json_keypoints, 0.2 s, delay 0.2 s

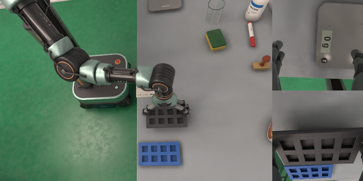R 520 -550 892, 1 -15 -99, 100 0 1, 126, tips 0 -85 139, 12 86 139, -12 85 140. L 545 237 916, 0 0 -100, 0 -100 0, 126, tips 0 75 145, 12 -74 147, -12 -74 147. Camera 522 -800 1682, -14 41 -90, 99 0 -15
{"right": {"points": [518.7, -531.0, 1010.3, 447.4, -549.5, 890.6, 593.5, -549.5, 892.8], "thumb": [0.0, -85.4, 139.2], "index": [11.5, 86.1, 138.8], "middle": [-11.5, 85.4, 139.7]}, "left": {"points": [544.9, 237.0, 1036.1, 544.5, 164.1, 916.0, 544.6, 310.2, 916.2], "thumb": [0.0, 75.2, 145.4], "index": [11.5, -74.1, 146.5], "middle": [-11.5, -74.1, 146.5]}}

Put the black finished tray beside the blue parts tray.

{"right": {"points": [487.2, -569.7, 984.1, 414.8, -586.8, 864.8, 560.9, -588.0, 865.9], "thumb": [0.0, -65.4, 147.2], "index": [11.5, 70.2, 145.7], "middle": [-11.5, 68.5, 146.7]}, "left": {"points": [544.3, 236.6, 1036.3, 544.2, 163.7, 916.2, 544.2, 309.8, 916.4]}}
